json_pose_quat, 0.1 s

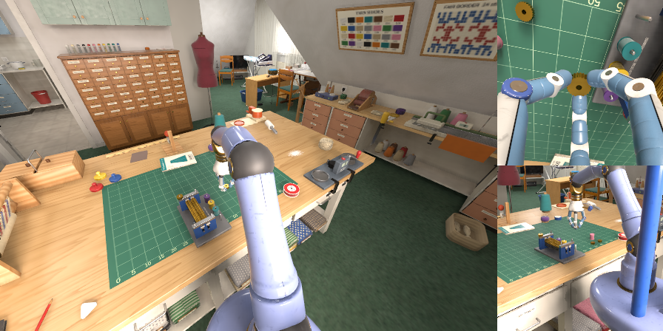R 585 -124 127, 0 0 -100, 25 97 0, 20, tips 0 -19 147, 16 8 146, -16 8 146. Camera 15 106 689, 68 -42 -60, -52 -85 0
{"arm": {"position": [0.585, -0.124, 0.127], "rotation": [0.002, 0.128, 0.992, 0.001], "gripper": 0.020, "thumb": [0.000, -0.019, 0.147], "index": [0.016, 0.008, 0.146], "middle": [-0.016, 0.008, 0.146]}}

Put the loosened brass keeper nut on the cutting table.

{"arm": {"position": [0.576, -0.135, 0.120], "rotation": [0.002, 0.210, 0.978, 0.000], "gripper": 0.006, "thumb": [0.000, -0.007, 0.142], "index": [0.009, 0.000, 0.141], "middle": [-0.009, 0.000, 0.142]}}
